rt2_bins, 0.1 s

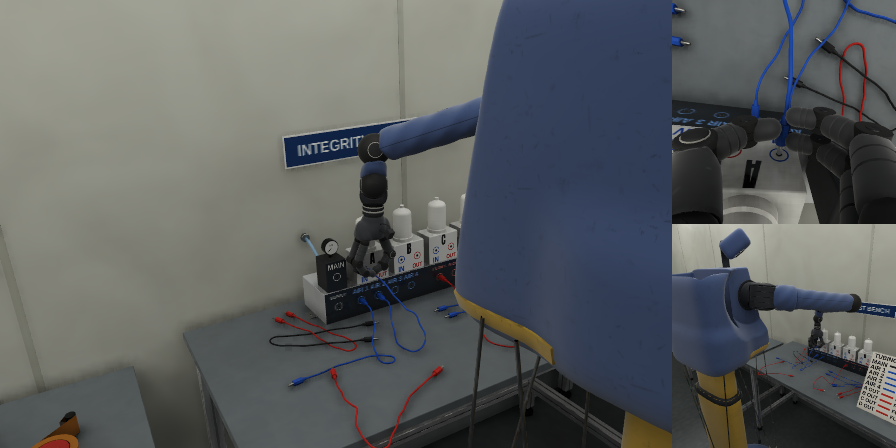R 786 -155 149, 2 6 -100, 5 100 6, 4, tips 0 -14 160, 15 11 161, -15 13 162. Base. Camera -361 719 799, 79 -52 -32, -57 -82 -6

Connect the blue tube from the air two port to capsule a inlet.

0 128 129 129 125 127 128 255 128 127 130 128 129 128 128 128 128 128 128 128
